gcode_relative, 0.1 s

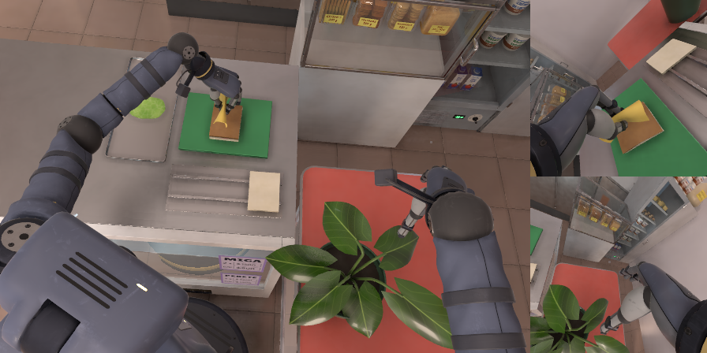R 498 -293 412, 0 0 -100, 100 0 0, 96, tips 15 -12 123, 21 106 124, 4 106 125, -13 107 122, -28 104 102. L 649 214 107, -1 0 -100, -40 91 1, 0, tips 17 -35 124, 24 -50 125, 6 -48 125, -10 -43 56, -22 -42 51. Base. Camera 110 -158 1072, 39 16 -91, 52 -85 7

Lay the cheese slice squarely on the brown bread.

T2 G91 G1 X0.2 Y-0.7 Z0.7 A0.2 B0.1 C-0.3 S0.0
